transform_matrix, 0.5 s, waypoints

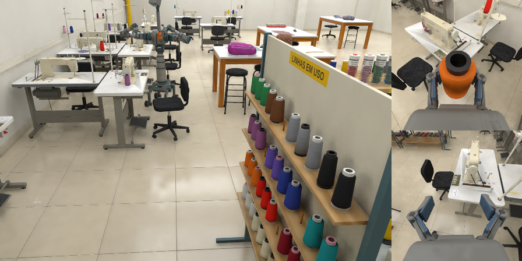R 481 -171 464, 78 45 -43, 50 -87 -1, 96. L 479 168 464, 78 -46 -43, -51 -86 0, 51. Base. Camera 4799 1827 1119, -88 -22 -43, -25 97 1
right matrix: 0.376 0.496 0.783 0.481 0.207 -0.868 0.451 -0.171 0.903 -0.007 -0.429 0.464; gripper: 0.096
left matrix: 0.368 -0.508 0.779 0.479 -0.217 -0.862 -0.459 0.168 0.904 0.000 -0.428 0.464; gripper: 0.051
base: 0.000 0.000 0.000

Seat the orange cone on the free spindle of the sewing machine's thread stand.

right matrix: 0.375 0.495 0.784 0.481 0.212 -0.869 0.447 -0.165 0.903 -0.002 -0.431 0.465
left matrix: 0.367 -0.507 0.779 0.478 -0.212 -0.862 -0.461 0.174 0.906 0.005 -0.424 0.463; gripper: 0.041
base: 0.017 -0.046 0.016
